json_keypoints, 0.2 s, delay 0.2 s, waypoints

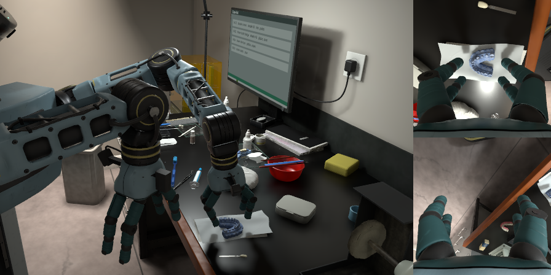R 488 -62 166, 0 0 -100, 15 99 0, 112, tips 19 -66 131, 19 66 131, -19 66 131, -19 -66 131. L 546 210 50, 11 9 -99, -80 -59 -14, 61, tips 19 39 131, 19 -38 131, -19 -38 131, -19 38 131. Camera 780 -491 549, -36 85 -38, 91 40 3
{"right": {"points": [487.8, -61.4, 285.9, 478.0, -126.8, 166.0, 497.2, 3.5, 165.7], "thumb": [18.6, -65.9, 131.2], "index": [18.6, 65.7, 131.2], "middle": [-18.6, 65.7, 131.2], "ring": [-18.6, -65.7, 131.2]}, "left": {"points": [533.1, 199.6, 168.4, 514.2, 186.3, 43.9, 578.7, 233.5, 55.3], "thumb": [18.7, 38.6, 130.8], "index": [18.6, -38.3, 130.7], "middle": [-18.6, -37.8, 130.9], "ring": [-18.6, 37.8, 130.9]}}

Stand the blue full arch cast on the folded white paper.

{"right": {"points": [487.9, -60.9, 285.9, 477.8, -126.5, 166.2, 497.4, 3.8, 165.6]}, "left": {"points": [518.0, 220.5, 238.8, 489.8, 200.3, 112.6, 572.7, 261.6, 127.3], "thumb": [18.7, 50.2, 130.6], "index": [18.6, -50.4, 130.6], "middle": [-18.6, -50.3, 130.8], "ring": [-18.6, 49.8, 130.8]}}
